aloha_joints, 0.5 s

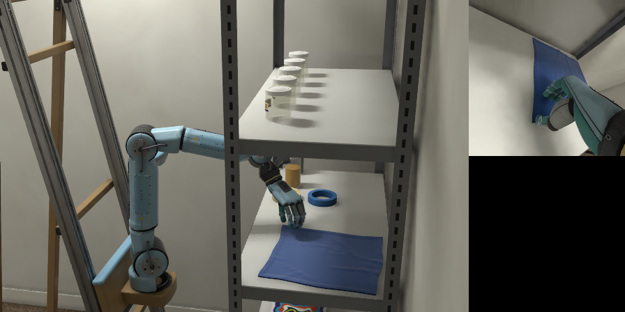R joints -28 -4 -18 106 -34 51 58, 770 -50 980, 3 -1 -100, 84 -54 3, 44, tips 15 17 125, 21 77 125, 4 76 125, -12 77 122, -28 79 110. Torso joints 344. Camera 941 -1700 1815, -20 92 -34, 98 20 -2
[-0.486, -0.063, -0.310, 1.859, -0.598, 0.894, 1.015, 0.46, 0.015, 0.017, 0.125, 0.021, 0.077, 0.125, 0.004, 0.076, 0.125, -0.012, 0.077, 0.122, -0.028, 0.079, 0.110, 0.344]

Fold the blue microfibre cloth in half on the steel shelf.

[-0.485, -0.054, -0.305, 1.886, -0.620, 0.871, 1.045, 0.46, 0.015, 0.017, 0.125, 0.021, 0.076, 0.125, 0.004, 0.076, 0.125, -0.012, 0.077, 0.122, -0.028, 0.078, 0.110, 0.344]
